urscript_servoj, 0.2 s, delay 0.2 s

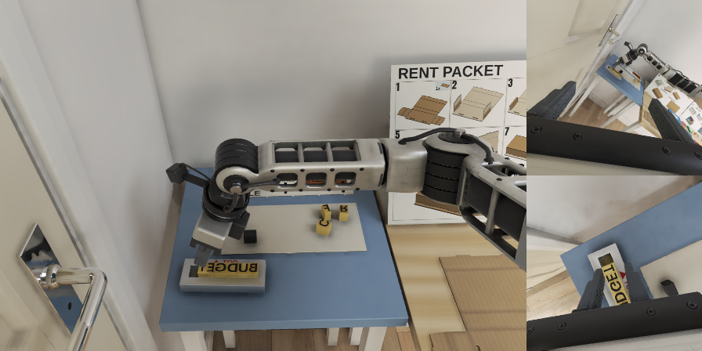R joints 15 70 -13 88 -114 72 15, 454 -519 67, 34 -7 -94, -19 -98 0, 31. L joints 37 36 -18 119 -82 69 -4, 413 57 308, 16 -94 -29, -89 -27 37, 110. Torso joints 346. Camera 317 -48 648, 5 -75 -66, -100 -4 -4
servoj([0.2549, 1.2231, -0.2323, 1.5404, -1.9963, 1.2588, 0.2587]) # right
rq_move(183) # right
servoj([0.6533, 0.6249, -0.3173, 2.0797, -1.4352, 1.2037, -0.0744]) # left
rq_move(0) # left
set_torso([0.346])

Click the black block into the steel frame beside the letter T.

servoj([0.1660, 1.2675, -0.1736, 1.6023, -2.1323, 1.3454, 0.8544]) # right
servoj([0.6523, 0.6249, -0.3173, 2.0799, -1.4356, 1.2033, -0.0748]) # left
